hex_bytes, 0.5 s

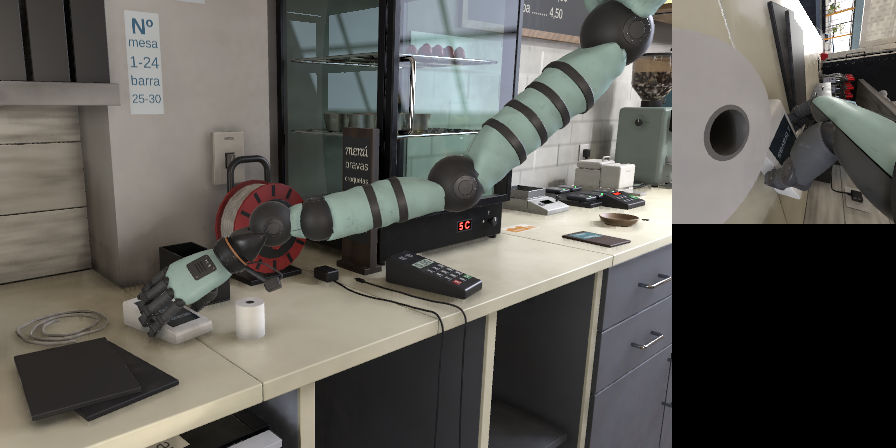R -277 364 930, -53 74 42, -61 0 -79, 70, tips 15 8 125, 25 93 126, 5 93 125, -14 88 121, -36 86 109. Base. Camera 386, 0 21 98, 100 -1 0

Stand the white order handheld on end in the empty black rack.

80B88B7C99BC823A096E580D8E97C07F578F7FE80078E7EA800800800800800800800800800
